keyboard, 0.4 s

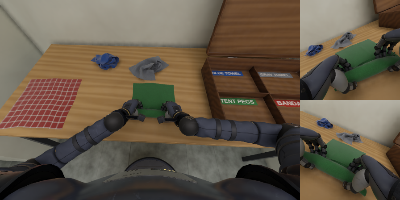R 72 600 293, -32 94 15, 4 -14 99, 38, tips 16 18 125, 21 69 125, 4 73 125, -13 70 122, -28 67 109. L -53 599 303, 33 94 12, -5 15 -99, 38, tips 15 -18 125, 21 -67 125, 4 -73 125, -13 -64 121, -28 -66 109. Base. Head 0 58. Camera 621, 0 85 53, 100 0 0

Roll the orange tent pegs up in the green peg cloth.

R> x15 thumb 0 0 -1 L> x15 index 0 -2 0
